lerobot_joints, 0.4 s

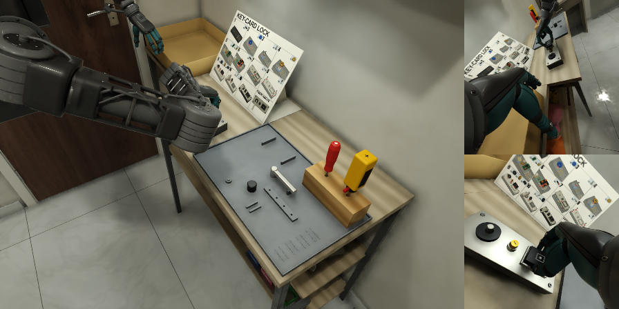R joints 61 29 -95 103 20 -70 81, 506 -26 65, 5 -4 -100, 99 14 4, 34, tips 15 21 124, 24 70 126, 6 70 125, -10 43 56. L joints 38 83 -57 101 115 -52 -64, 453 394 149, 0 0 -100, -42 91 0, 96, tips 15 12 123, 21 -106 124, 4 -106 125, -13 -107 122. Torso joints 418. Base. Camera 93 -871 783, 37 60 -71, 85 -53 -1
{"right_j1.pos": 60.9, "right_j2.pos": 28.8, "right_j3.pos": -95.0, "right_j4.pos": 102.6, "right_j5.pos": 20.2, "right_j6.pos": -69.9, "right_j7.pos": 80.6, "right_grip.pos": 36, "right_thumb_x.pos": 15.0, "right_thumb_y.pos": 20.5, "right_thumb_z.pos": 124.4, "right_index_x.pos": 23.6, "right_index_y.pos": 69.9, "right_index_z.pos": 125.6, "right_middle_x.pos": 6.5, "right_middle_y.pos": 69.9, "right_middle_z.pos": 124.8, "right_ring_x.pos": -9.8, "right_ring_y.pos": 42.9, "right_ring_z.pos": 55.7, "left_j1.pos": 38.0, "left_j2.pos": 82.8, "left_j3.pos": -56.6, "left_j4.pos": 100.7, "left_j5.pos": 115.3, "left_j6.pos": -51.7, "left_j7.pos": -64.1, "left_grip.pos": 100, "left_thumb_x.pos": 15.1, "left_thumb_y.pos": 12.1, "left_thumb_z.pos": 123.1, "left_index_x.pos": 21.1, "left_index_y.pos": -105.7, "left_index_z.pos": 124.2, "left_middle_x.pos": 4.0, "left_middle_y.pos": -106.2, "left_middle_z.pos": 125.3, "left_ring_x.pos": -12.5, "left_ring_y.pos": -106.9, "left_ring_z.pos": 121.6, "t1.pos": 418.4, "forward.pos": 0.0, "left.pos": 0.0, "turn_left.pos": 0.0}

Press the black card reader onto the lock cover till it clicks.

{"right_j1.pos": 60.1, "right_j2.pos": 28.5, "right_j3.pos": -95.3, "right_j4.pos": 101.7, "right_j5.pos": 19.3, "right_j6.pos": -69.3, "right_j7.pos": 81.0, "right_grip.pos": 16, "right_thumb_x.pos": 17.0, "right_thumb_y.pos": 44.0, "right_thumb_z.pos": 118.3, "right_index_x.pos": 22.8, "right_index_y.pos": 58.4, "right_index_z.pos": 122.7, "right_middle_x.pos": 6.5, "right_middle_y.pos": 59.8, "right_middle_z.pos": 122.7, "right_ring_x.pos": -9.8, "right_ring_y.pos": 42.9, "right_ring_z.pos": 55.6, "left_j1.pos": 38.0, "left_j2.pos": 82.9, "left_j3.pos": -56.6, "left_j4.pos": 100.8, "left_j5.pos": 115.4, "left_j6.pos": -51.7, "left_j7.pos": -64.1, "left_grip.pos": 100, "left_thumb_x.pos": 15.0, "left_thumb_y.pos": 12.0, "left_thumb_z.pos": 123.1, "left_index_x.pos": 21.1, "left_index_y.pos": -105.6, "left_index_z.pos": 124.2, "left_middle_x.pos": 4.0, "left_middle_y.pos": -106.2, "left_middle_z.pos": 125.3, "left_ring_x.pos": -12.6, "left_ring_y.pos": -106.9, "left_ring_z.pos": 121.5, "t1.pos": 417.8, "forward.pos": 0.1, "left.pos": 0.0, "turn_left.pos": 0.0}
